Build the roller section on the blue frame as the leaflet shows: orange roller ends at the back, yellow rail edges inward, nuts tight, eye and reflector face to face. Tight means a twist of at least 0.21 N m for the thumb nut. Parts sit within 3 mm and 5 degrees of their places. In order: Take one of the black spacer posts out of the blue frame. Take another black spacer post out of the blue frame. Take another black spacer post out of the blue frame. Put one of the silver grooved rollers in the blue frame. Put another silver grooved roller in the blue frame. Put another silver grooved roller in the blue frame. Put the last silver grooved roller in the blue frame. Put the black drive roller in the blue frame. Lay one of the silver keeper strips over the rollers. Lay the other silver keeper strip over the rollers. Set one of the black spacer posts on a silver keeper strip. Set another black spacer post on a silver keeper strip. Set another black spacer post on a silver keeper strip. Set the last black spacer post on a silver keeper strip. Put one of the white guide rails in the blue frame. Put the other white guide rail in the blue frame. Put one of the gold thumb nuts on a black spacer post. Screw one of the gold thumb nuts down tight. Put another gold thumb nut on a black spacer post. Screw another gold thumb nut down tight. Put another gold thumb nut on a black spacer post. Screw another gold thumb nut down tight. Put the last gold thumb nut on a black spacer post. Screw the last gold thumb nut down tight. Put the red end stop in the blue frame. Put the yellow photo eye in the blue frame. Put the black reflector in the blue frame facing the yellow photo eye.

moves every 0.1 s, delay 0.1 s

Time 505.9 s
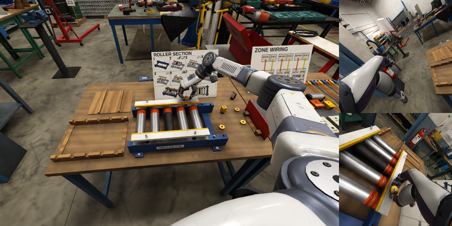C547 R523629403500600500400500492022t515528624i523565625m505566625r491540558l479540553e582570337 L367541273482591538541542419096t515512623i521394624m504394625r487393622l472396602e374552165

R499498500500507500500r499501499l500501499
R499498500500516500500
R500499500500526500500
R500499500501533500500r500502499l500501499
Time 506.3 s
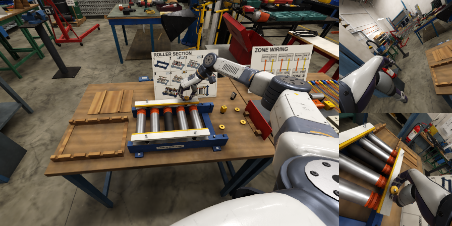C547 R523629403500600500400500505022t515528624i523565625m505565625r490541557l479541552e585569335 L367541273482591538541542419096t515512623i521394624m504394625r487393622l472396602e374552165

R500499500501536500500e526488487
R500499500500538500500
R500499501500538501500
R500499501500539501500
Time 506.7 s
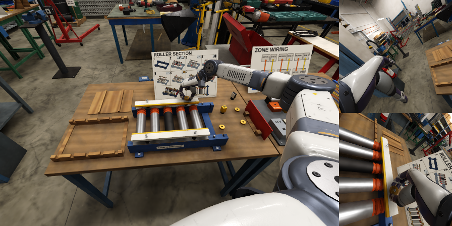C546 R523629403501600500411501546021t515529624i524565625m505565625r490543556l478542551e595566331 L367541273482591538541542419096t515512623i521394624m504394625r487393622l472396602e374552166

R500499500500538500500
R500499501500538500500
R500499501500541500500
R500499501500543500500
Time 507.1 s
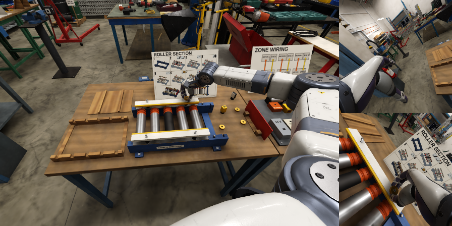C547 R523629403500600500446500584021t515529624i524565625m505565625r490543556l478542551e597563329 L367541273482591538541542419096t515512623i521394624m504394625r487393622l472396602e374552166

R500499501500547500500
R500499501500551500500
R500499501500554500500
R500499501500555499500
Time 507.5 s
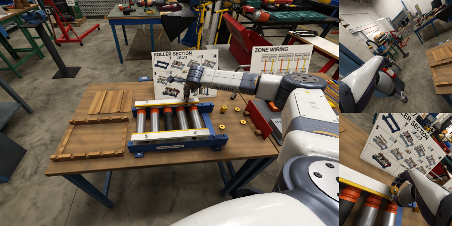C547 R523629403499600500515500599021t515529624i524565625m505565625r490543556l478542551e591566333 L367541273482591538541542419096t515512623i521394624m504394625r487393622l472396602e374552166

R501499501500554499500e455508518
R501499500500554499500
R501499500500553500500
R501498500499552500500e452507512
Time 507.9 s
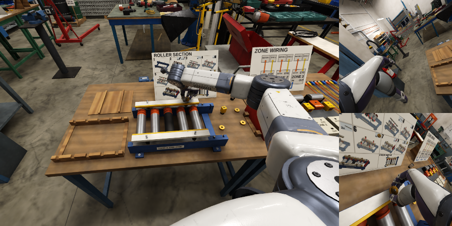C547 R523630403499600501572500570021t514528624i524564625m505565625r490543556l478542551e575571339 L367542273482591538541542419096t515512623i521394624m504394625r487393622l472396602e375552165

R501498499499547500500
R500498499499540499500
R500498499500531499500
R500498498500522500500
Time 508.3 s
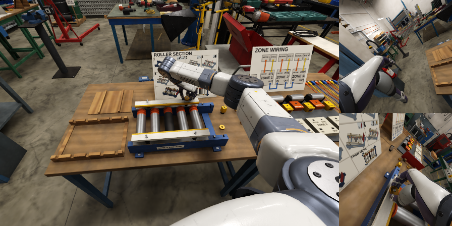C547 R523629403500600500600500507021t514528624i524564625m505565625r490543556l478542551e558573343 L367542273482591538541542419096t515512623i521394624m504394625r487393622l472396602e375552165

R501498498500513500500
hold
hold
Rt502524492i498488496m500490496
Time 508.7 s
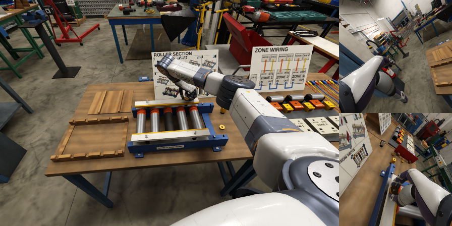C547 R523629403500600500600500491021t515528624i524565625m505565625r490543556l478542551e552574343 L367542273482591538541542419096t515512623i521394624m504394625r487393622l472396602e375552165

Rt501510498i499495499m500496499
Rt500499500i500501500m500501500
Rt500497500i500503500m500503500
Rt500496500i500505500m500505500
Rt500493500i500508500m500508500r500498504l500499503
Rm501506500r500499504
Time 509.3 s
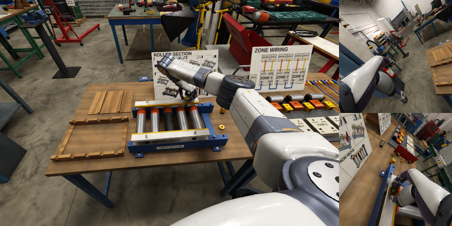C546 R524629403500600500600500491028t515524625i524568625m505568625r490543556l478542551e552574343 L367542273482591538541542419096t515512623i521394624m504394625r487393622l472396602e375552165

Rt500497500i500504500m501503500r500498507l501498506
Rl500499503
Rr500500504l500500503
Rr500500502l500500502
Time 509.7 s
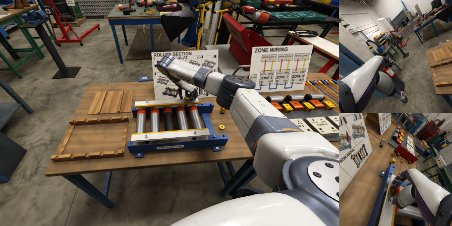C547 R524629403500600500600500491039t515519625i524574626m506573625r490541561l479540555e552574343 L367542273482591538541542419096t515512623i521394624m504394625r487393622l472396602e375552165

Rr500500502
Rr500499502l501499502
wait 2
Rl500500501
hold
R499500500500494500500
